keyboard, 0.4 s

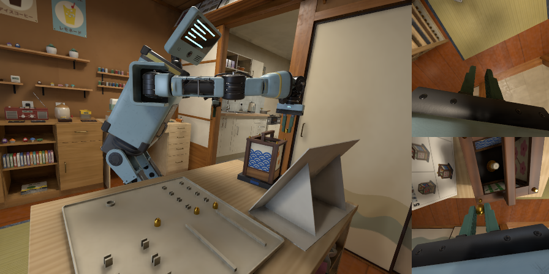R 392 104 874, 0 100 1, -81 0 59, 17. L 78 120 1527, 0 100 0, -3 0 100, 20. Base. Camera 360, 2 19 98, 100 -9 0

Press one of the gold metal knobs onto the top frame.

R> f6 w1 x17
